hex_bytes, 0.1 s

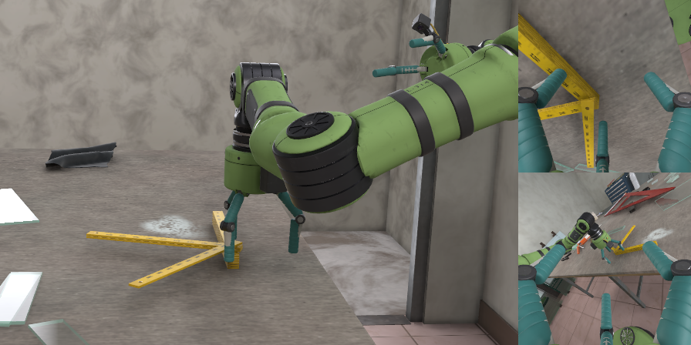R 237 132 1431, -79 7 -60, -60 8 80, 102. L 3 359 1151, 0 100 1, 100 0 -1, 102. Camera 381, 1 21 98, 100 -4 0

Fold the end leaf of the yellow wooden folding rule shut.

8008008008008008000017E77D37F98007E98DD000
